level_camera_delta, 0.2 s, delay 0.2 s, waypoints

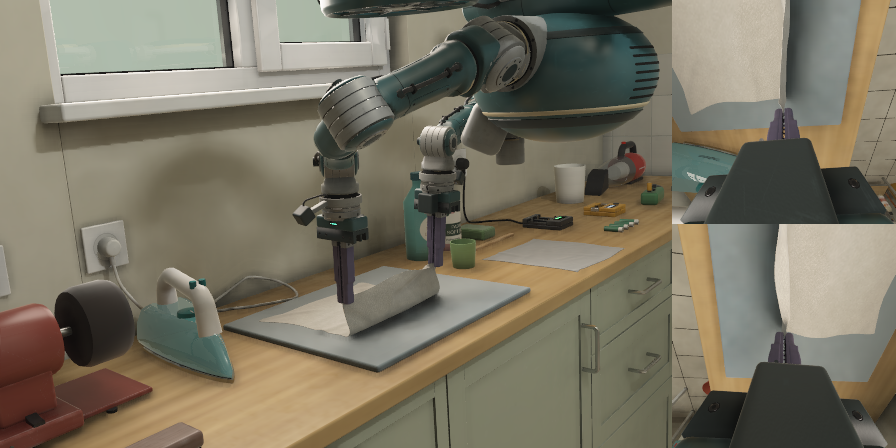R 167 345 1347, -7 100 2, -74 -6 67, 2. L -11 345 1152, -3 100 2, 74 3 -67, 1. Camera 433, -1 19 98, 100 8 0

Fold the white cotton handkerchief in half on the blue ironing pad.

R464480531503500514501 L465478531498499497499
